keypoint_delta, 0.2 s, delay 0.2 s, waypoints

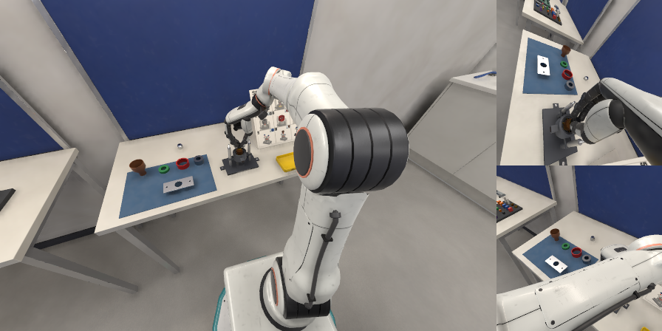R -41 456 587, 0 100 1, -95 0 30, 8, tips 22 50 176, 33 78 177, 9 81 178, -14 61 80, -31 59 72. Camera 592, 0 72 70, 100 0 0

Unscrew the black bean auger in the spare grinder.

R498500500508499497495500501t500496500i500504500m500504500r499500499l501500500
